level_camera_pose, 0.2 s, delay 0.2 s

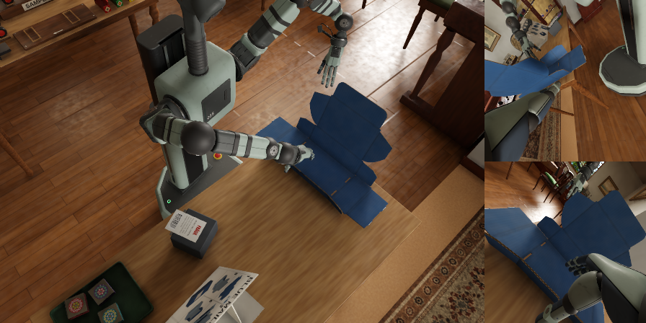R 206 1136 729, 2 100 2, 76 -3 65, 81, tips 13 -11 103, 17 90 104, 3 90 105, -11 90 102. L 365 1113 1161, 4 99 13, 26 -14 96, 25, tips 46 -87 63, 23 -120 82, 4 -129 86, -15 -122 82. Base. Camera 2017, 1 84 54, 100 -1 0
R552784432502600502576497565081t500500500i500500500m500500500r500500500 L591778540504599513526486596025t500500500i500500500m500500500r500500500 B500500500

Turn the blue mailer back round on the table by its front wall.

R553790432509599508574489566068t500510501i500489502m500490500r500488500 Lt501500501m501500500r499500499
